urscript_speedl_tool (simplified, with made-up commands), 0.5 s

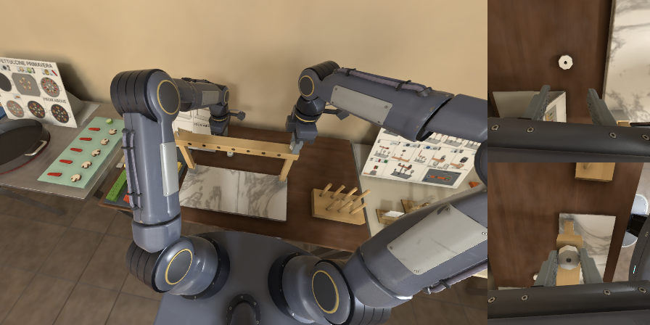R 165 449 366, 0 100 0, -2 0 -100, 31. L -93 602 533, 0 100 -1, -27 -1 -96, 54. Base. Camera 731, 0 83 56, 100 0 0

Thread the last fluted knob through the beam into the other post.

right: speedl(in_tool([0.001, 0.000, 0.000, 0.00, 0.00, 0.00]), a=5)
right: rq_move(210)
left: speedl(in_tool([0.043, -0.012, 0.102, 0.00, 0.00, -0.16]), a=5)
left: rq_move(130)
set_base([0.000, 0.000, 0.000])
